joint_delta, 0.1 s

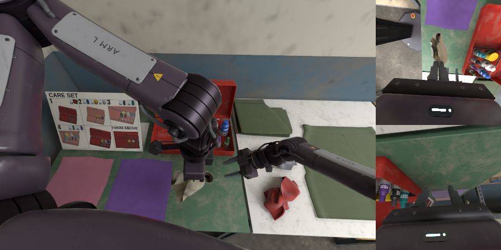R joints 65 35 -103 75 -39 29 26, 457 -55 72, -19 68 -71, -96 -26 0, 50. L joints 119 25 -109 133 -68 14 122, 312 63 302, 0 0 -100, 96 27 0, 3. Torso joints 854. Base. Head 17 52. Camera 128 22 758, 59 18 -79, 30 -96 0

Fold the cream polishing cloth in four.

R500500500500500500500510 L494455522522512493572497 B500500500 E500500
